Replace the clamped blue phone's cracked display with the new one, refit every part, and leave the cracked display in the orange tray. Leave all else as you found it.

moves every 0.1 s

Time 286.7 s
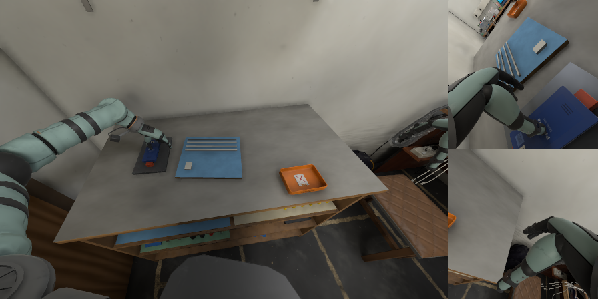C548 R624570313500600501514499599081t513490603i518589604m503590605e633520217 L433613356498600501401498490047t511502604i512421605m505463562e388558288 E508541

L497516500
L496515500499500498500t502496501
Lt502494501
Lt502493501
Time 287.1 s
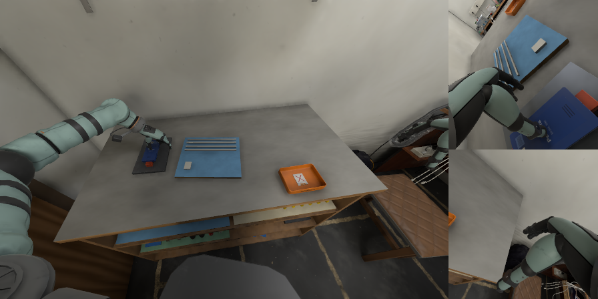C548 R623571313500600501513499599081t513490603i518589604m503590605e633521218 L433613356496600500401496489049t512504604i512421605m505463562e389558289 E508541

Lt502492501
Lt502492501
L496513499t502492501
L496508499t503492501
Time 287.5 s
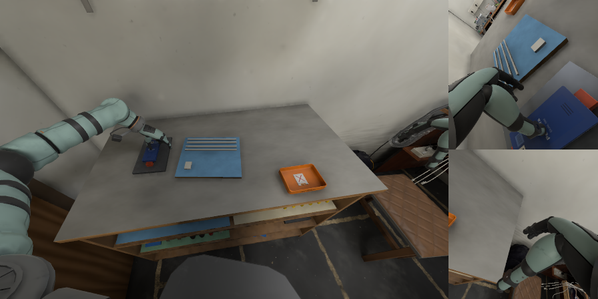C548 R624570313500600501513499599081t513490603i518589604m503590605e633521218 L432613356495600500401495489047t512502604i512421605m505463562e389558289 E508541

L496503499t503491502
L497498499
L499493499
L500490498
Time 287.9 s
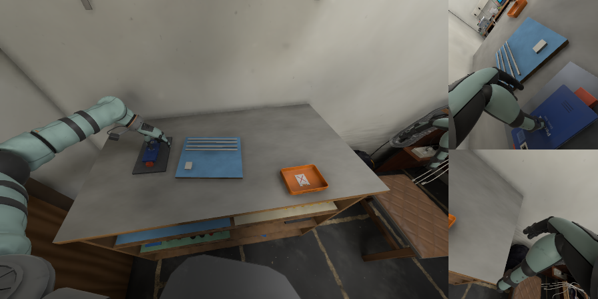C548 R624570312500600500514500599081t513490603i518589604m503590605e634520216 L433611355498600500401498489040t514495605i512421605m505463562e389557287 E508541

L500490498t500501500
L500493498t498505499
hold
Lt499504499
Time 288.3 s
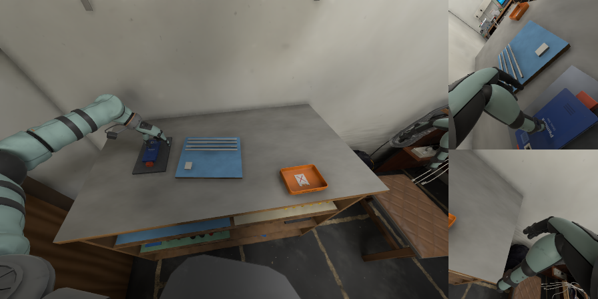C548 R624570312500600500514500599081t513490603i518589604m503590605e634520216 L433609355499600500401499490043t513499605i512421605m505463562e388556287 E508541

hold
L500499499
hold
L500495499t500506500i501495500
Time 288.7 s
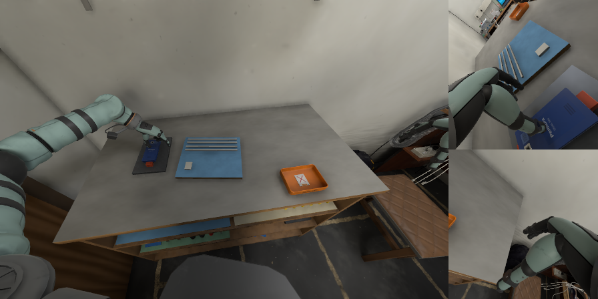C548 R624570312500600500513500599081t513490603i518589604m503590605e634520216 L433609355500600500401500490045t513500604i512421605m505463562e388556286 E508541

L500487499t500510499i501490499
L500479498t500509499
L499472495i500495499
L498469488e492481492
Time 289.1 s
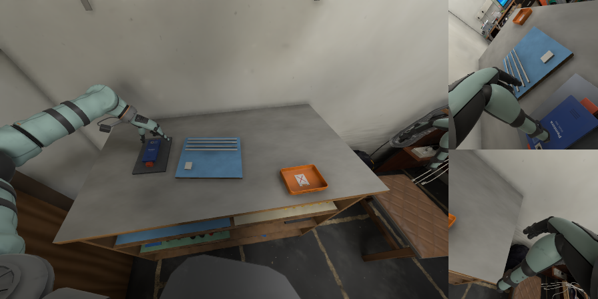C548 R624570312500600500514500599081t513490603i518589604m503590605e634520216 L433599353499600500401499489060t513510603i513411604m505463562e387552285 E508541

L497470478e487478484
L496472469e484479478
L494476464e484478474
L494477461
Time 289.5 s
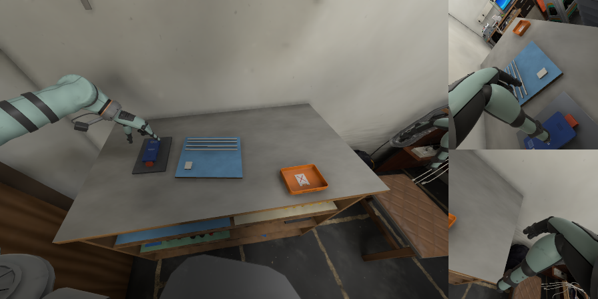C548 R624570312500600500513500599081t513490603i518589604m503590605e634520216 L431588340499600501401499489060t513510603i513412604m505463562e380541275 E508541

L494477461
L495479462
L495480465
L496483472
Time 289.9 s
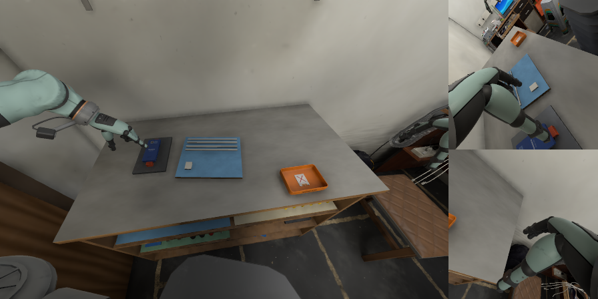C548 R624570313500600500513500599081t513490603i518589604m503590605e634520216 L429579325499600501401499489060t513510603i513412604m505463562e376529260 E508541

L497488480
L498492488
hold
hold
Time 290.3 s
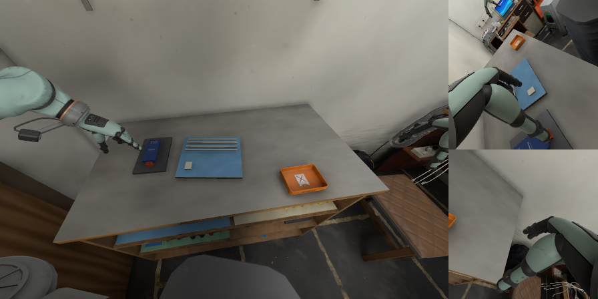C548 R624570313500600500514500599081t513490603i518589604m503590605e634520217 L428577321499600500401499490060t513510603i513412604m505463562e376523255 E508541

hold
hold
hold
hold
